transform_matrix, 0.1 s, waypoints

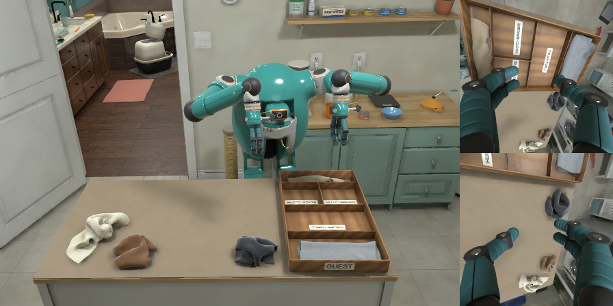R 561 -173 1116, 34 0 -94, 94 -1 34, 53, tips 0 -36 145, 12 34 147, -12 34 147. L 533 167 1115, 26 -1 -97, 97 0 26, 53, tips 0 35 146, 12 -34 146, -12 -34 146. Base. Camera 1946 -389 1878, -87 8 -48, 10 99 -3
right matrix: 0.009 0.941 0.338 0.561 1.000 -0.010 0.001 -0.173 0.004 0.338 -0.941 1.116; gripper: 0.053; thumb: 0.000 -0.036 0.145; index: 0.012 0.034 0.147; middle: -0.012 0.034 0.147
left matrix: 0.004 0.966 0.260 0.533 1.000 -0.002 -0.008 0.167 -0.007 0.260 -0.966 1.115; gripper: 0.053; thumb: 0.000 0.035 0.146; index: 0.012 -0.034 0.146; middle: -0.012 -0.034 0.146
base: 0.000 0.000 0.000

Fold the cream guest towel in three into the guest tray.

right matrix: 0.001 0.941 0.339 0.561 1.000 -0.002 0.002 -0.173 0.003 0.339 -0.941 1.117; gripper: 0.052; thumb: 0.000 -0.036 0.146
left matrix: 0.012 0.962 0.273 0.533 1.000 -0.009 -0.011 0.167 -0.008 0.273 -0.962 1.116; thumb: 0.000 0.036 0.146; middle: -0.012 -0.034 0.147
base: 0.000 -0.004 -0.002
